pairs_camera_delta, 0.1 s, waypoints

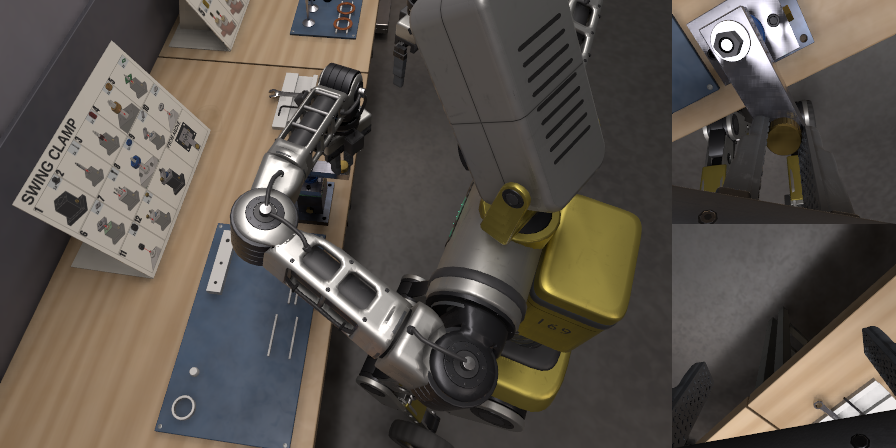R 167 -332 954, 2 50 86, -65 66 -37, 110. L 13 -122 930, 3 50 87, 74 -59 32, 23. Base. Camera 898, -2 -50 -87

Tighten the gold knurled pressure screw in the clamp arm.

R: position x=+0 y=+0 z=+0 rotation rx=-0.1 ry=+0.0 rz=-0.1 | L: position x=+0 y=-1 z=+0 rotation rx=+1.1 ry=+19.4 rz=+33.6 grip=-23 | base forward=+0 left=+0 turn_left=+0.0
